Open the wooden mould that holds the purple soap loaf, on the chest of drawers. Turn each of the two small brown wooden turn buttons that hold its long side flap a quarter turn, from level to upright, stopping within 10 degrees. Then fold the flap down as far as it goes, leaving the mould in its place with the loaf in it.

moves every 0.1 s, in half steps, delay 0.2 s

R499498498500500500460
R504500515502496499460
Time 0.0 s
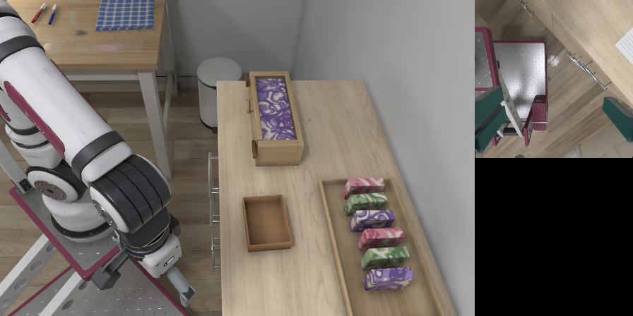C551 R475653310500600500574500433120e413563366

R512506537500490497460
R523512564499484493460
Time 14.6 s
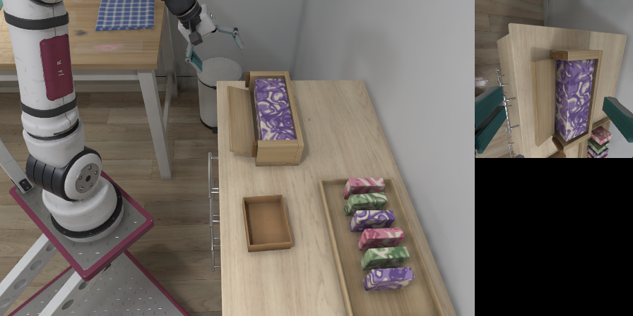C551 R497658464550587503586450504120e429566393

hold
hold
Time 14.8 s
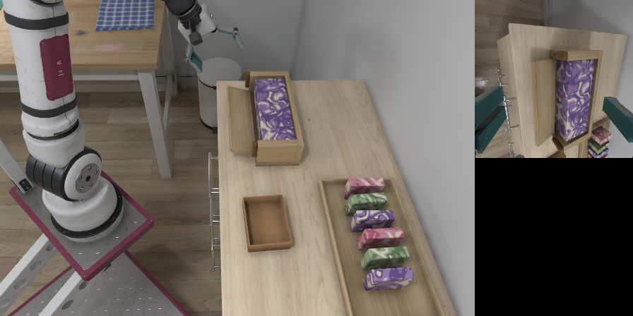C551 R497658464550587503586450504120e429566393

done
